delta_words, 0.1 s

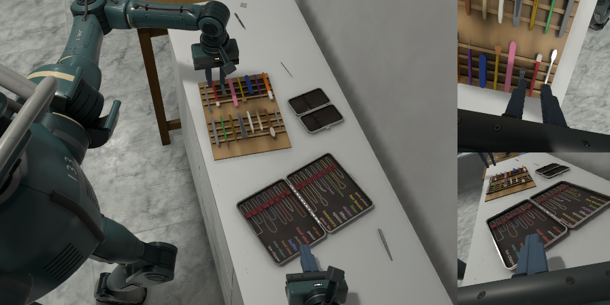R 169 897 313, -7 40 91, 100 -1 8, 0. L -26 881 776, 0 100 2, -98 1 -19, 23. Base. Camera 1747, 1 85 53, 100 -1 0

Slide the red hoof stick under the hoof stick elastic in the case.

R right 0 tipaway 0 open 1 L left 3 down 13 away 4 tipnear 1 ccw 1 close 10
